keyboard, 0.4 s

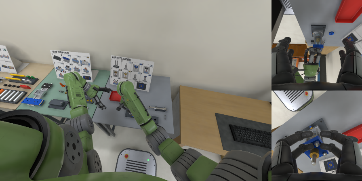R -56 684 326, 0 100 0, -78 0 62, 15, tips 18 -16 131, 18 15 131, -18 16 131, -18 -16 131. L -216 632 379, 64 76 -10, 15 0 99, 126, tips 18 74 147, 18 -74 147, -18 -74 147, -18 74 147. Base. Camera 833, 0 81 59, 100 0 0

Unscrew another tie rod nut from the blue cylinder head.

R> a6 w10 e37
